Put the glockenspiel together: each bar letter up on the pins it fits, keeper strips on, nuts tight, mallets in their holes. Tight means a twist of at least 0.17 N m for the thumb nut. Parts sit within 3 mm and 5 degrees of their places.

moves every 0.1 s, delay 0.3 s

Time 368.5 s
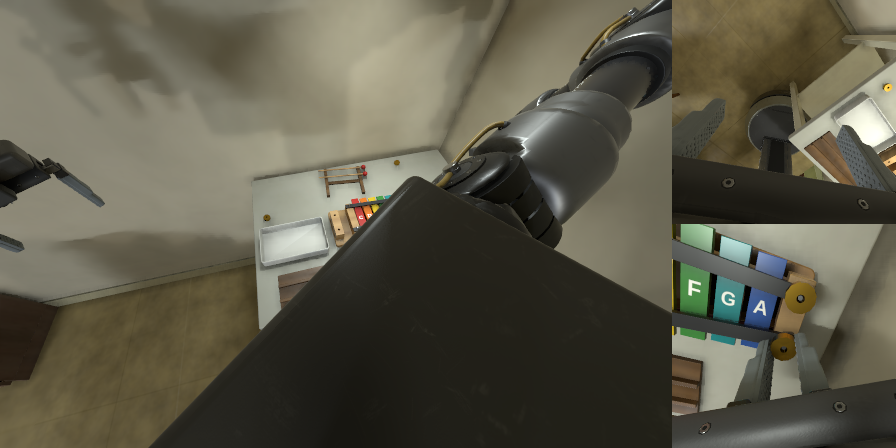C557 R620654376500600500580500560023e610529344 L381580303500600500566500575110e386507242 E451557

R500500501500558500500
R500500501500546500514e507506492
R500500501500524500508
hold
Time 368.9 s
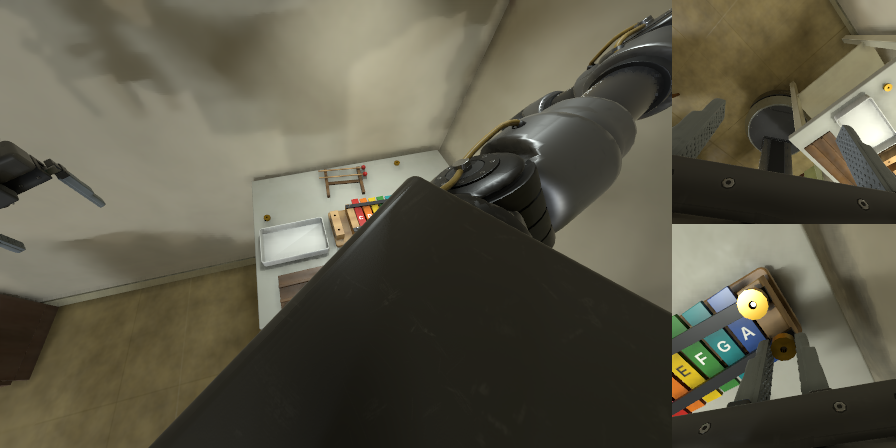C557 R620654377500600500598500481023e613532341 L381580303500600500566500575110e386507242 E451557

hold
hold
hold
hold
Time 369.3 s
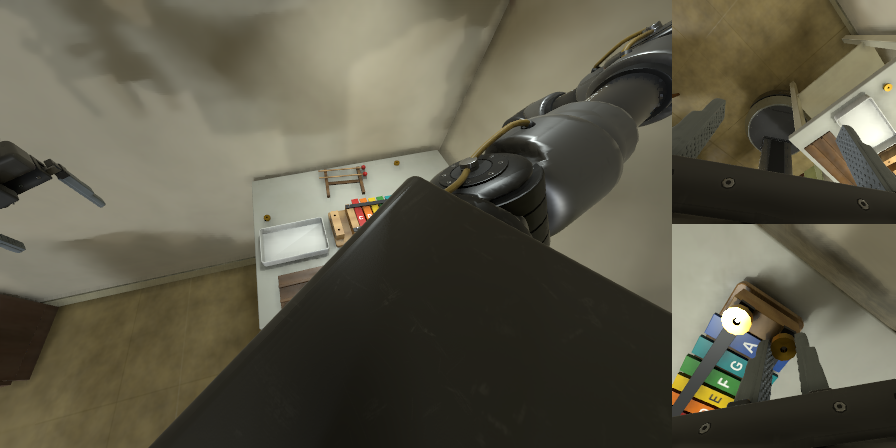C557 R620654377500600500587500451023e615534339 L381580303500600500566500575110e386507242 E451557

hold
R500499499500487500500
R500499499500466500500
R500500500500449500500
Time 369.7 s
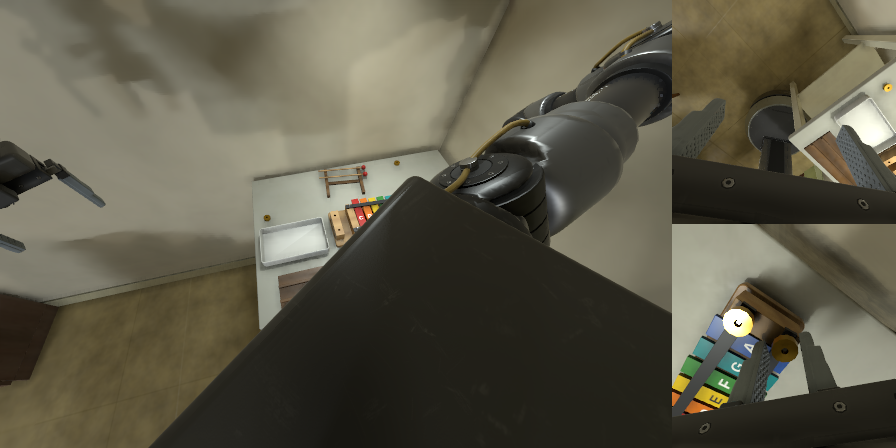C557 R620654377500600500588500452031e615534339 L381581303500600500566500575110e386507242 E451557

R500500500500443500500
R500500500500443500500
R500499500501442500500e495496505
R500499500501442500500e496497504
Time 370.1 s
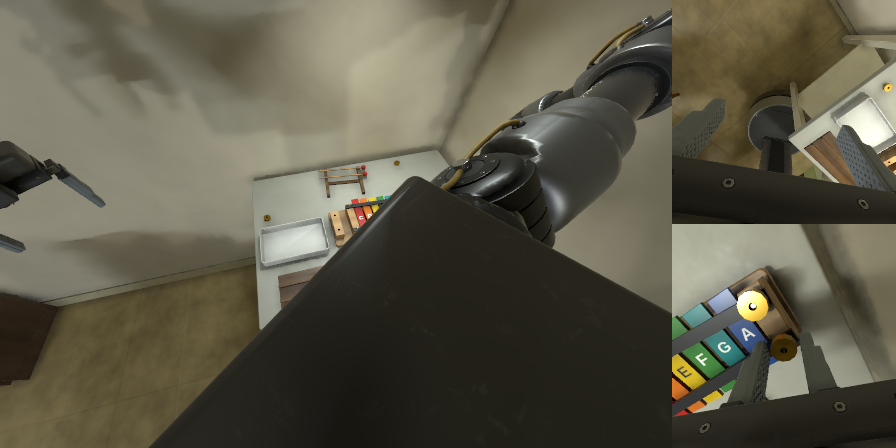C557 R620654377500600500600500501031e613532341 L381581303500600500566500575110e386507242 E451557

R500499500500442500500
R500500499500442500500
R499500500500442500500
R499500500500442500500
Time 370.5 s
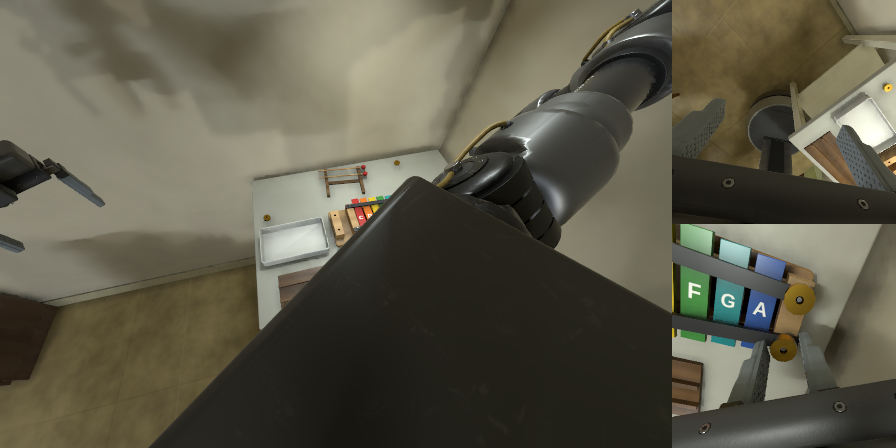C557 R620654377500600500567500575031e611530343 L381580303500600500566500575110e386507242 E451557

R500500500500443500500
R500501500500455500500e496500504
R500500500500476500500
hold
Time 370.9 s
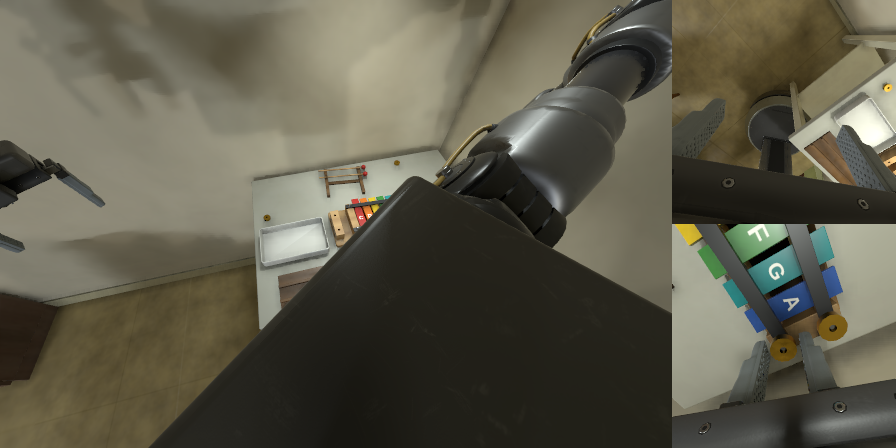C557 R620654377500600500490500600031e607528347 L381580303500600500566500575110e386507242 E451557

hold
R500500499
hold
hold
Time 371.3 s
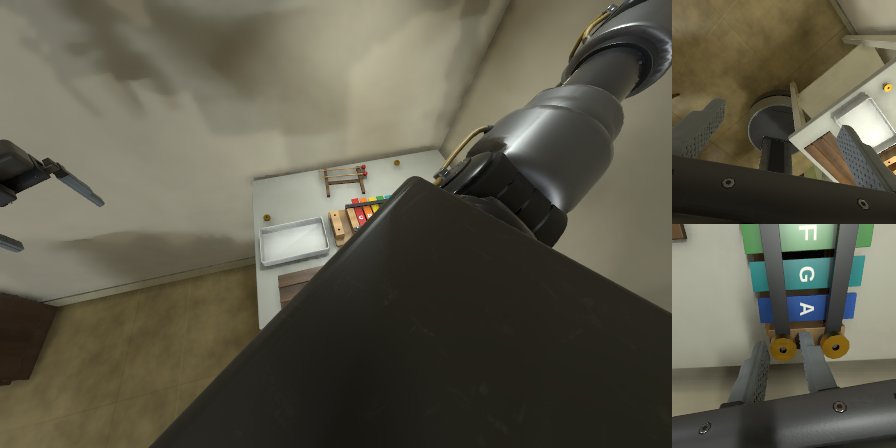C557 R620653377500600500460500592031e606528348 L381580303500600500566500575110e386507242 E451557

R500499499500500500491
hold
hold
R500500499500500500491
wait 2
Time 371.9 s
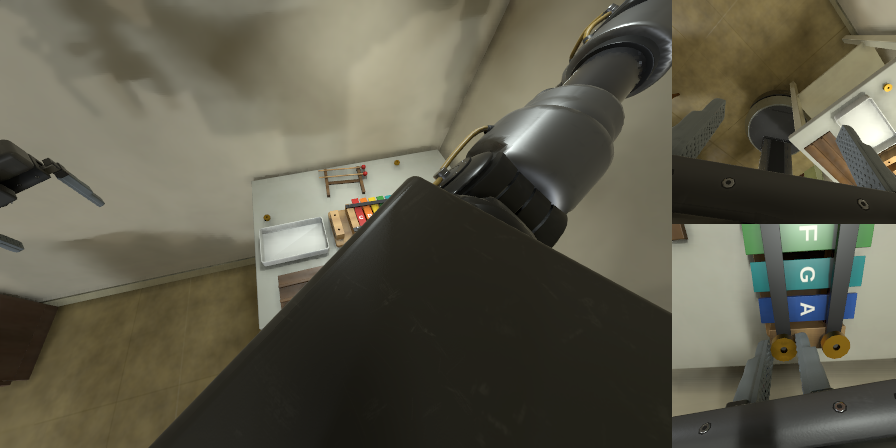C557 R620653376500600500460500592024e606527348 L381580303500600500566500575110e386507242 E451557

R500500499499502500500
R500500500499515500500
R500500500500528500500
R500499500500535500500
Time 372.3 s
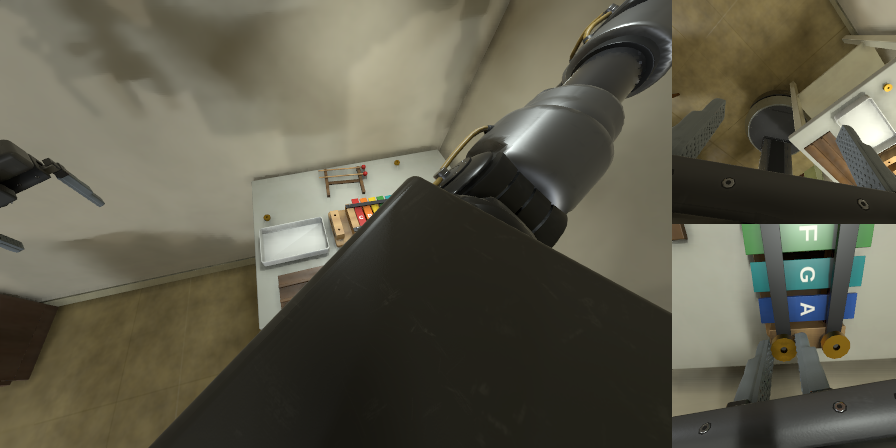C557 R620653376500600500460500592023e606527348 L381580303500600500566500575110e386507242 E451557

R500499500500536500500
R500499499500536500500
R500499499500536500500e507502493
R500499499500536500500
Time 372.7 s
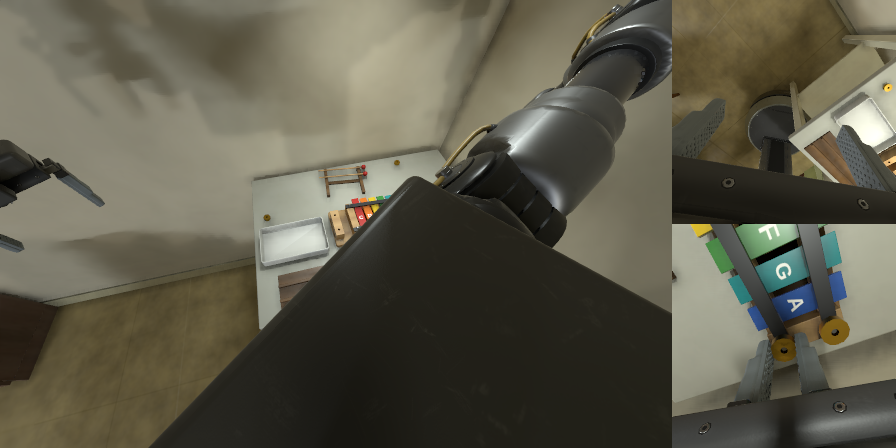C557 R620653376500600500499500600023e607528347 L381580303500600500566500575110e386507242 E451557

R500499499500536500500
R500499499500530500500
R500499499500524500500
R500499499500520500500
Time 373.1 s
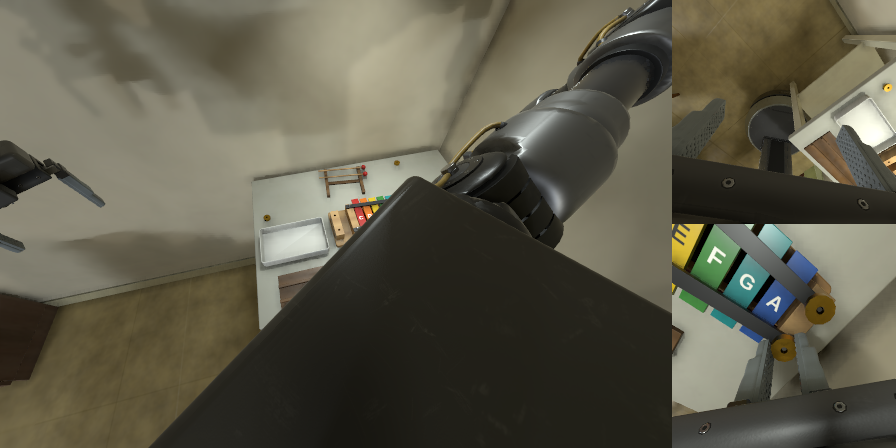C557 R620654376500600500548500587023e609529345 L381580303500600500566500575110e386507242 E451557

R500499499500519500500
R500499499500519500500
R500499499500520500500
R500499499500520500500
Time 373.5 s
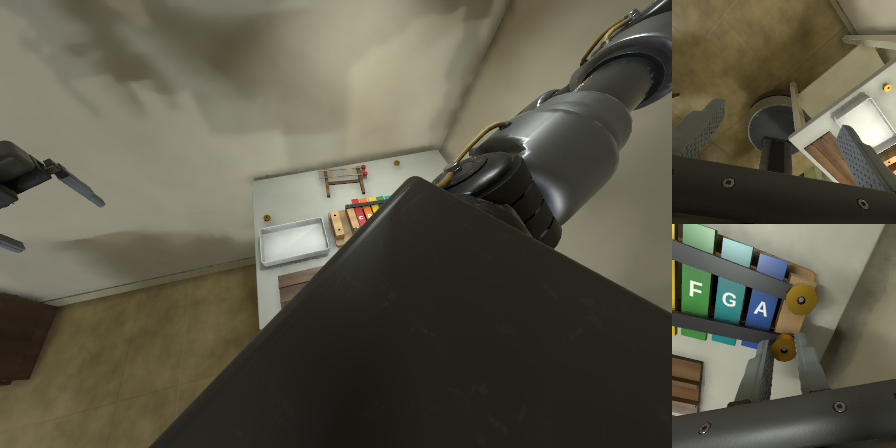C557 R620654376500600500575500566023e610530343 L381580303500600500566500575110e386507242 E451557

R500499499500520500500
R500499499500520500500
R499499499500518500500
R499499499500513500500
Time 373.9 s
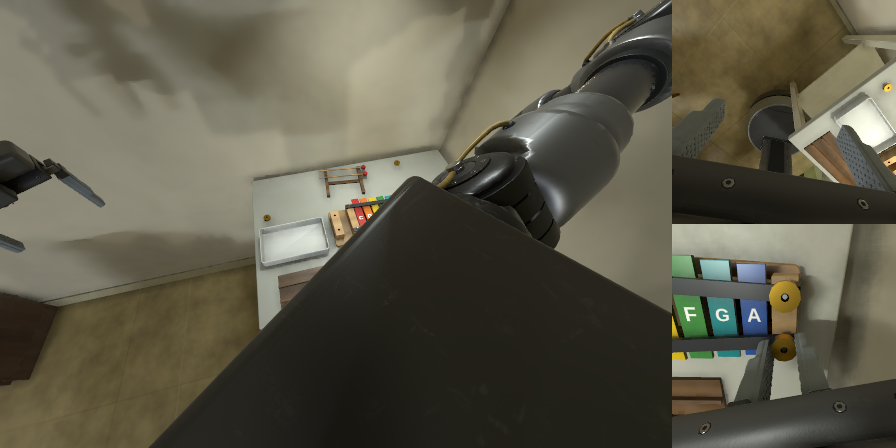C557 R620654376500600500590500543023e611530343 L381580303500600500566500575110e386507242 E451557

hold
hold
hold
R499499500500500500515
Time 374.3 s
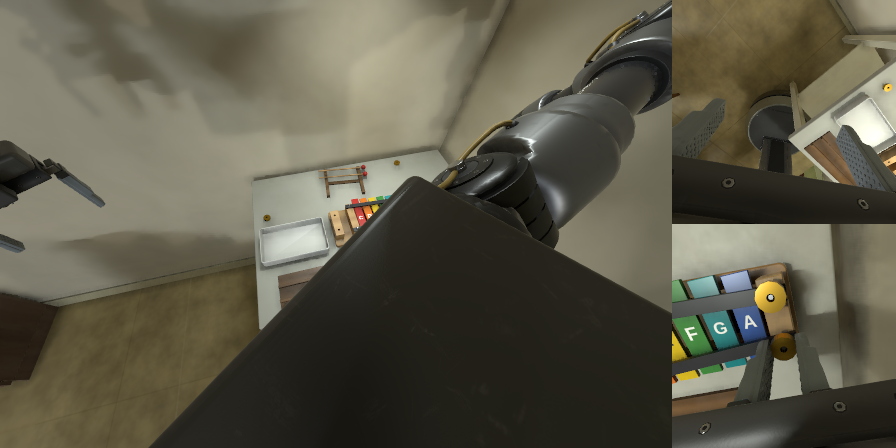C557 R620654376500600500597500524023e612530342 L381580303500600500566500575110e386507242 E451557

R499499500500500500508
hold
hold
hold
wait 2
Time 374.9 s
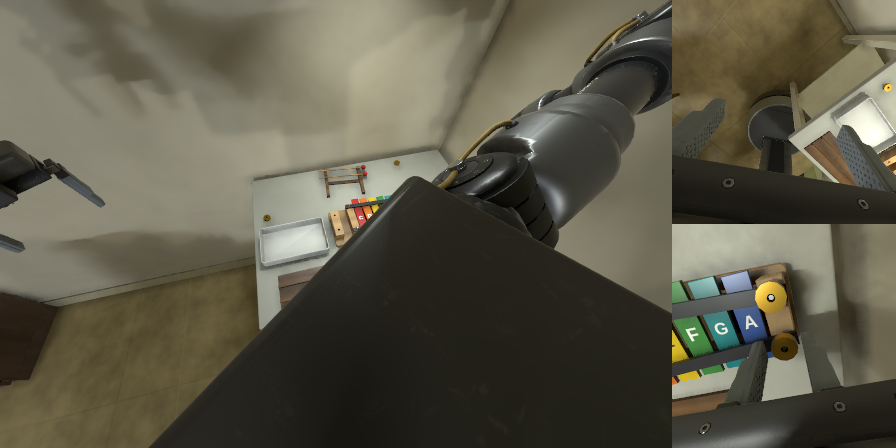C557 R619654376500600500597500524031e612530342 L381580303500600500566500575110e386507242 E451557

hold
R500500499500500500491
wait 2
R499500500500500500491
hold
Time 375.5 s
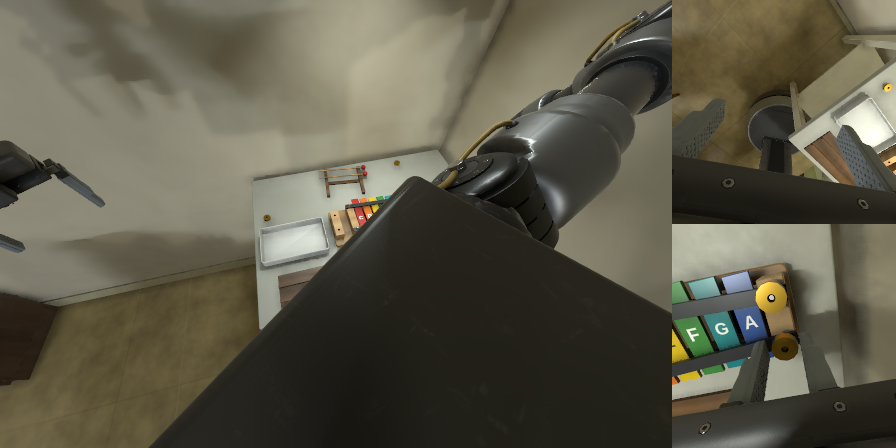C557 R620654376500600500597500523031e612530342 L381580303500600500566500575110e386507242 E451557

hold
hold
hold
R500499500500507500500e503502496
R500499500500513500500
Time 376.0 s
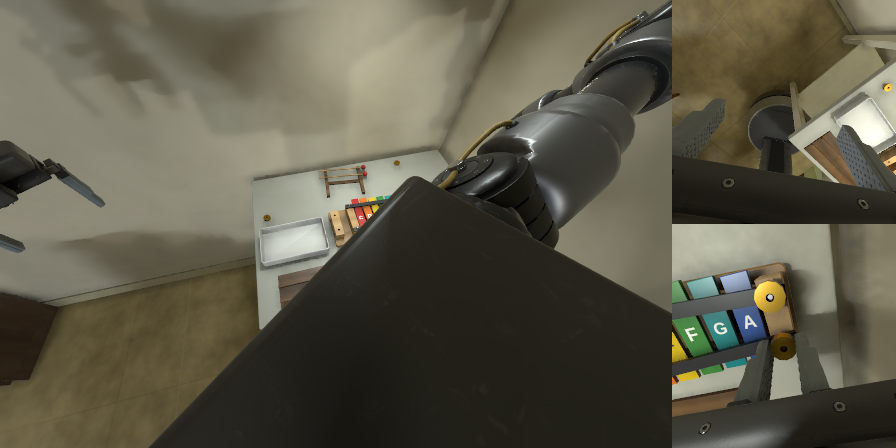C557 R620654376500600500597500523023e612530342 L381580303500600500566500575110e386507242 E451557

R500499500500517500500
R500500499500517500500
R500500499500517500500
R499500499500516500500
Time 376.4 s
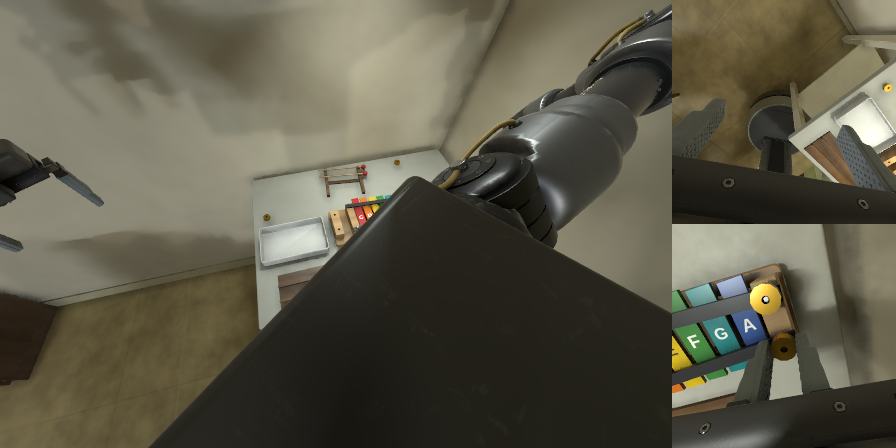C557 R620653376500600500599500513024e613530341 L381580303500600500566500575110e386507242 E451557

R499500500500511500500
hold
hold
hold
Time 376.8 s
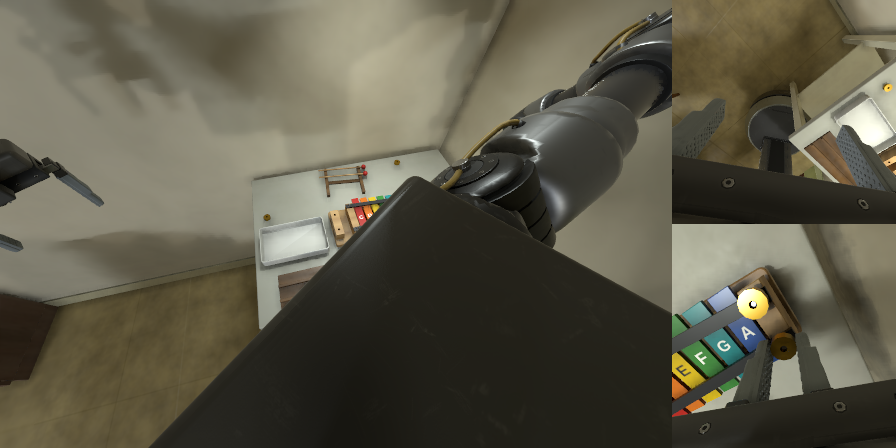C557 R620653376500600500600500490024e613531340 L381580303500600500566500575110e386507242 E451557

hold
R500500500500500500515
R500500500500500500507
hold
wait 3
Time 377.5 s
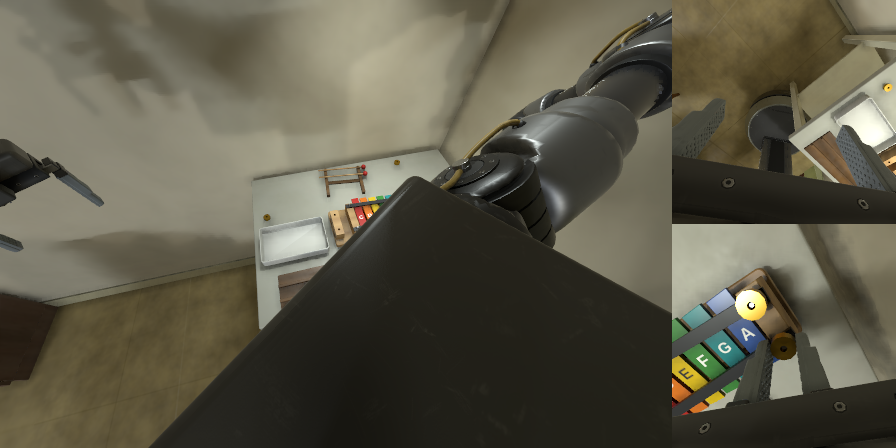C557 R620653376500600500599500488029e613531340 L381580303500600500566500575110e386507242 E451557

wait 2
R500496500
R499491500500500500506
R496484499
R492479499500501500500
R487481503500506500500
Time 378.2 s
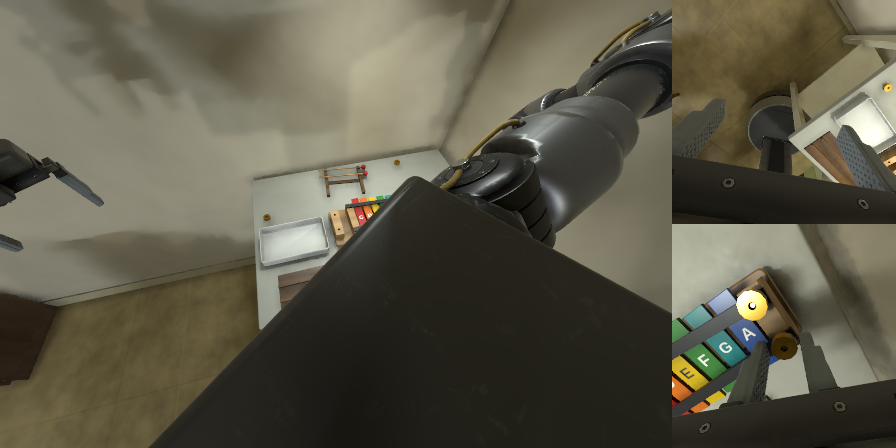C557 R620652377500600500599500488031e613531340 L381580303500600500566500575110e386507242 E451557

R484487506500512500500
R482494509500516500500
R483498511500518500500
R482500512500519501500
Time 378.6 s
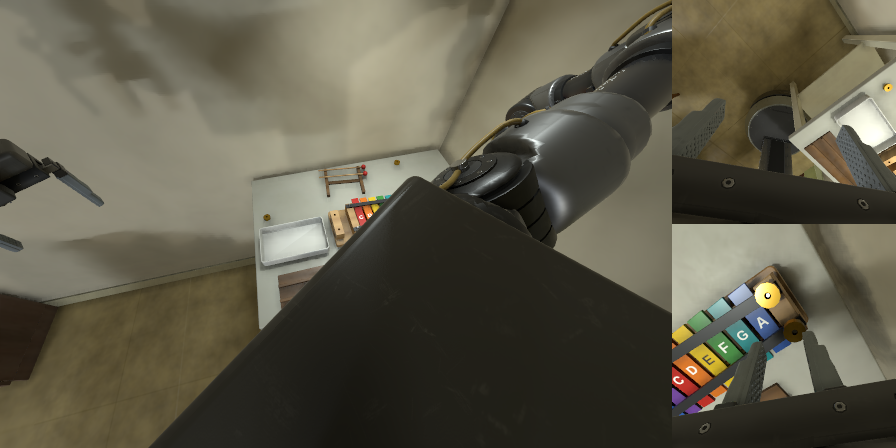C557 R616645377500600500599500483037e614526338 L381580303500600500566500575110e386507242 E451557

R482500512500519501500e500511505
R482499511500519500500
R483499511500519500500
R483500511499519500500
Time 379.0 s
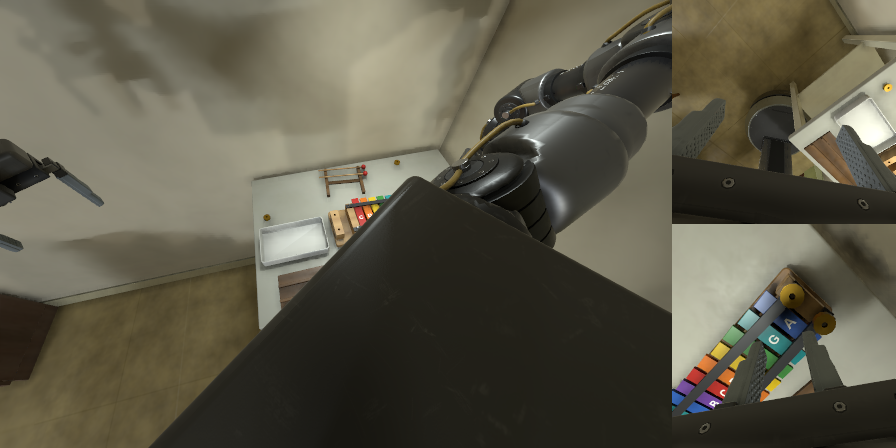C557 R608644382500600500591500458037e613527339 L381580303500600500566500575110e386507242 E451557

R482499512500520500500
R482499512500520500500
R483499512500519500500
R485500512500519500500
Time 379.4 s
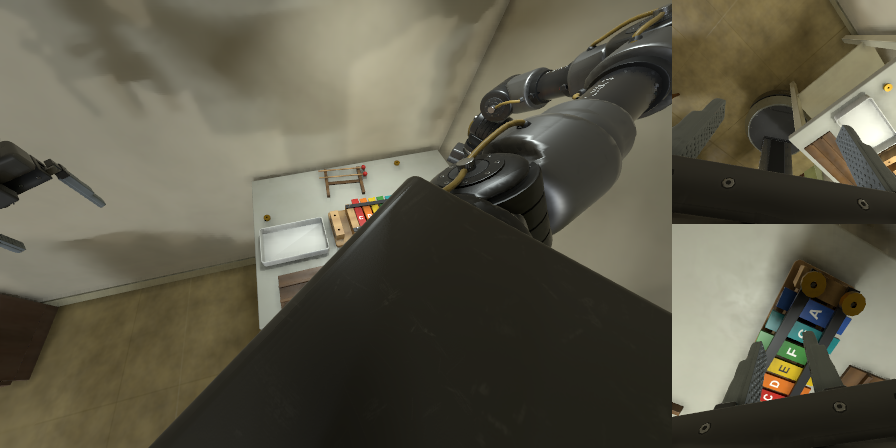C557 R601644387500600500576500435037e613532341 L381580303500600500566500575110e386507242 E451557

R487502513500519500500
R489503514500519500500
R489503514500519500500
R490503514500519500500
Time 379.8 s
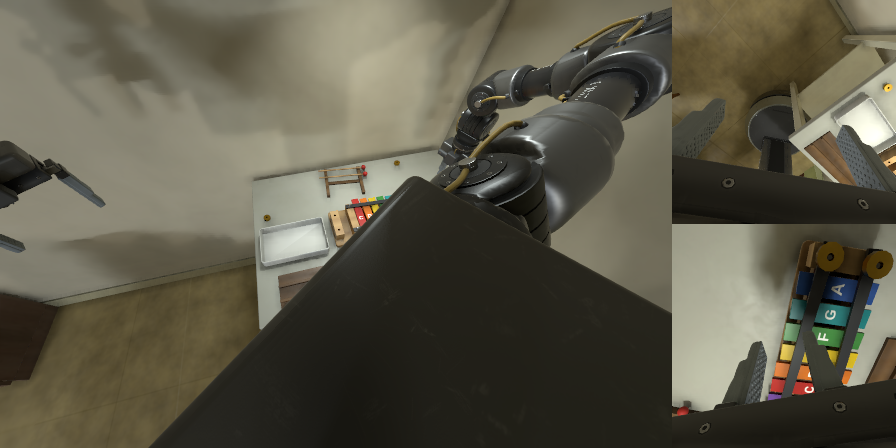C557 R595644392500600500554500416037e611535345 L381580303500600500566500575110e386507242 E451557

R490503514500519500500
R489503514500519500500
R488503515500519500500
R488503515500519500500
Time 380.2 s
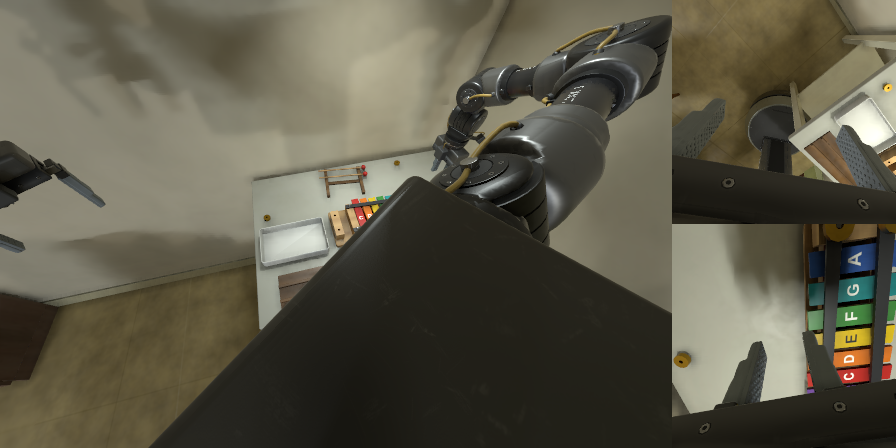C557 R590646398500600500530500404037e607540349 L381580303500600500566500575110e386507242 E451557

R488503515500519500500
R489503514500520499500
R489503514500519499500
R489503514500519500500
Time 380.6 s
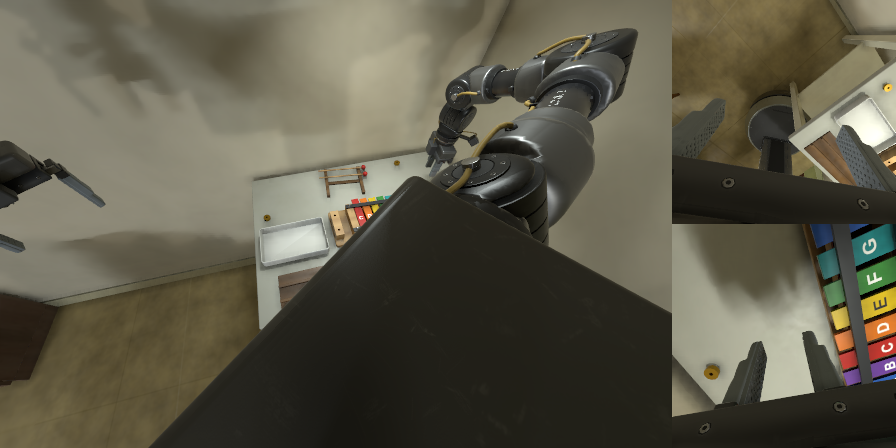C557 R586647404500600500502500400037e603544354 L381580303500600500566500575110e386507242 E451557

R489503514500519500500
R488504514500519500500
R489505515500519500500
R490505516501519500500
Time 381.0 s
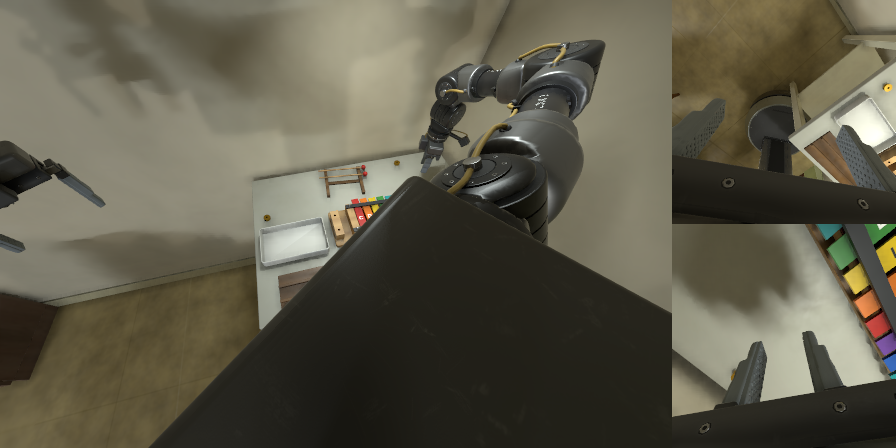C557 R581648410500600500475500403037e598549358 L381580303500600500566500575110e386507242 E451557

R491505516500520500500
R491506516500520500500
R490507517500519500500
R490507517500519499500
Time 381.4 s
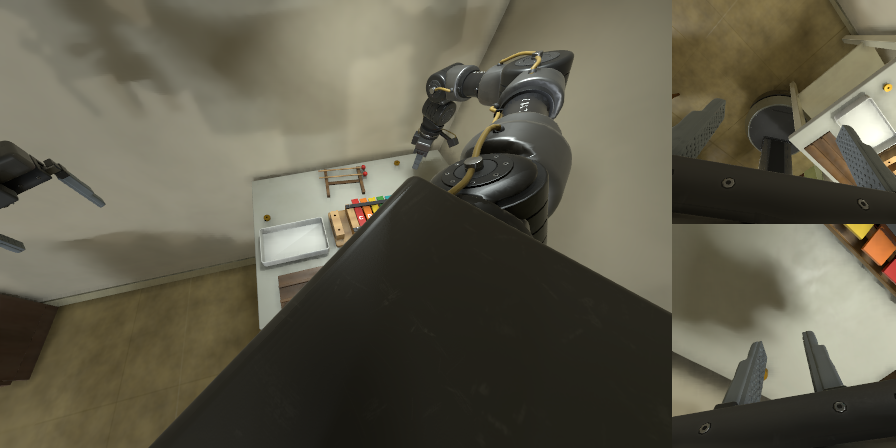C557 R577650416500600500449500414037e592554362 L381580303500600500566500575110e386507242 E451557

R491506517500519499500
R492507516501519499500
R492507517501519500500
R492507517500520500500
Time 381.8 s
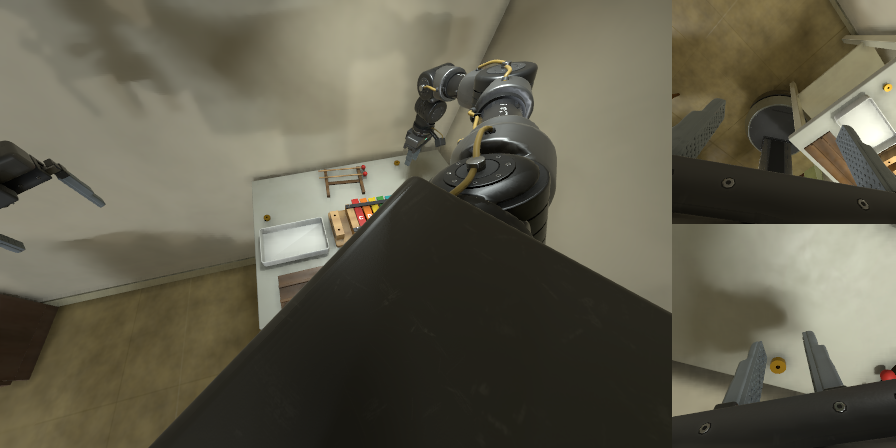C557 R573653423500600499427499432037e583559367 L381580303500600500566500575110e386507242 E451557

R491508516500519500500e452513514
R492510512500515500500e454512511
R494506513501510499500e459511507
R496503516501508499500e470510504
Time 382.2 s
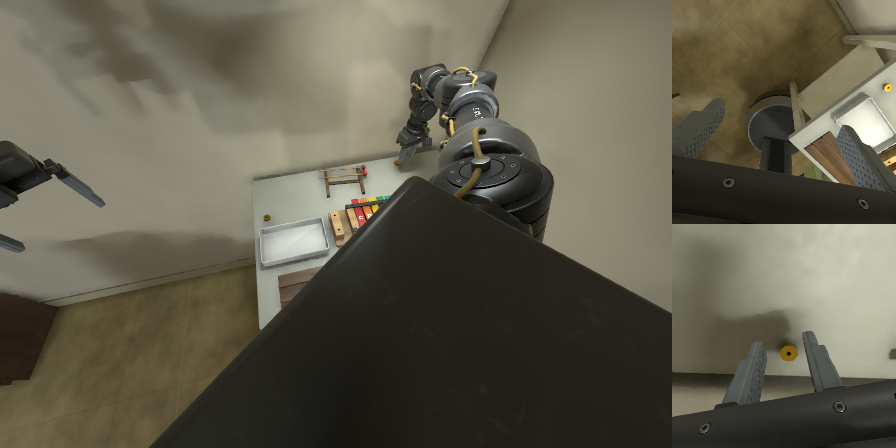C557 R570656430500600500411499455037e570565373 L381580303500600500566500575110e386507242 E451557

R496503515501507500500e480509501
R497511511500506500500e486515498
R497518509500504500500
R498519505
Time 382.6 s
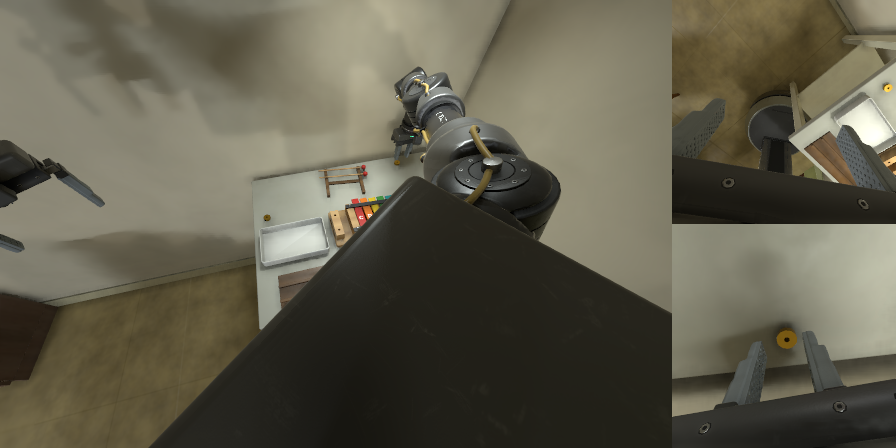C557 R567658436500600500405500469037e553569376 L381580303500600500566500575110e386507242 E451557

R500513502
R501507500
R501502499
hold
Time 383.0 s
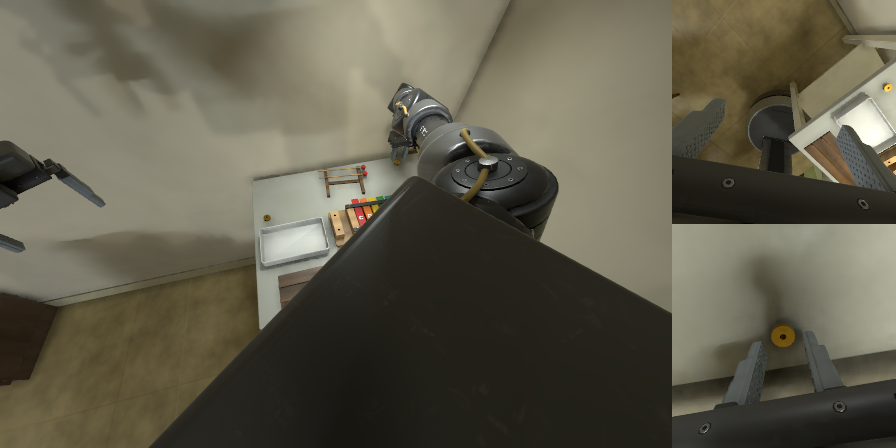C557 R566664439500600500404500473037e549577374 L381580303500600500566500575110e386507242 E451557

hold
hold
R501501500
R501502500
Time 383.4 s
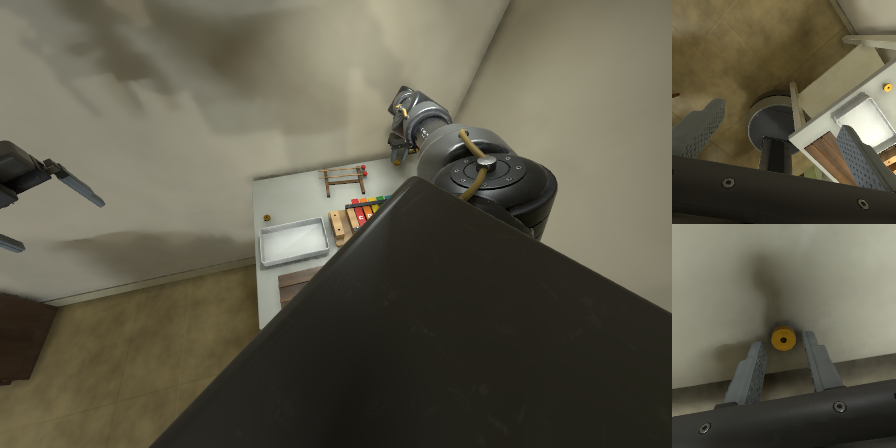C557 R566665439500600500404500473037e549578374 L381580303500600500566500575110e386507242 E451557

R501505499
R500507499
R500508499
R500507499
R500505500
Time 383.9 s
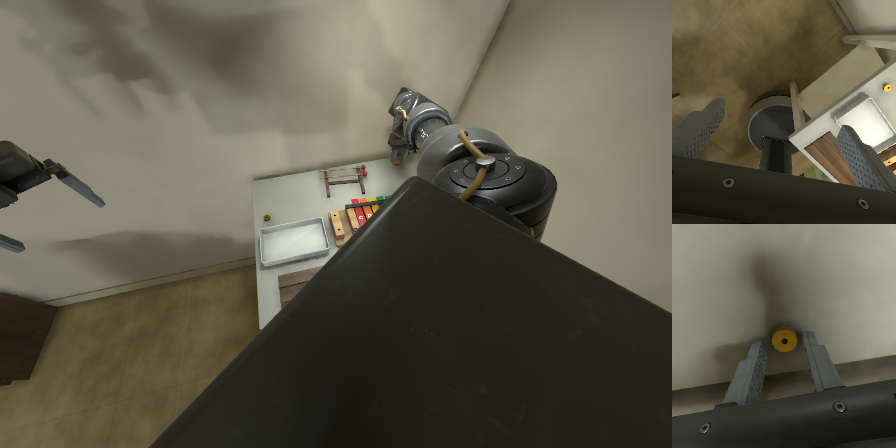C557 R566667439500600500404500473037e549579374 L381580303500600500566500575110e386507242 E451557

hold
R500501500
hold
hold
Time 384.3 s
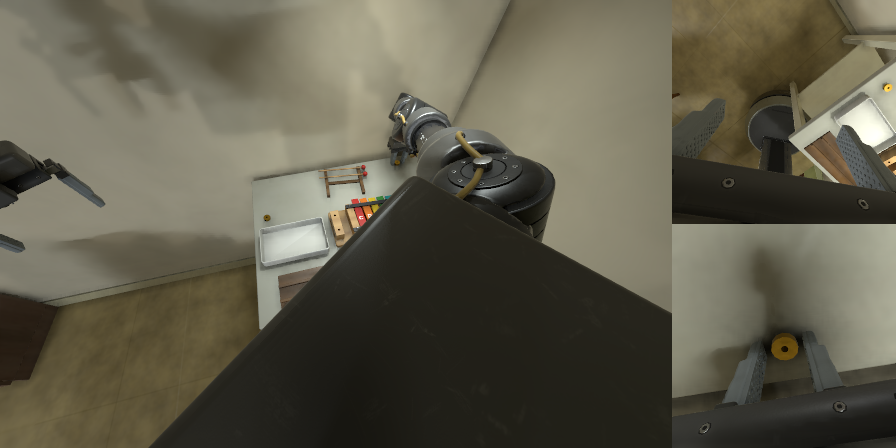C557 R566669438500600500404500473037e549581373 L381580303500600500566500575110e386507242 E451557

hold
R500500500500500500495
hold
R500499499500500500495
R500499500500500500495
